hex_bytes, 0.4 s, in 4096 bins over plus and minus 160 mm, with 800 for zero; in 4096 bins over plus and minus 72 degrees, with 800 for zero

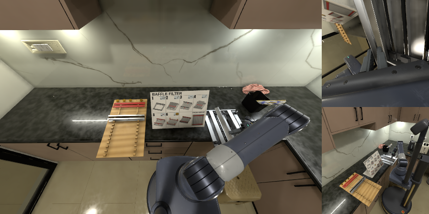R 492 705 325, -80 60 -3, 60 80 2, 11. Base. Head 0 52. Camera 787, 0 78 62, 100 0 0

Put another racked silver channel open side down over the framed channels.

7FF8EC89580E7FE802FF7800800800800800
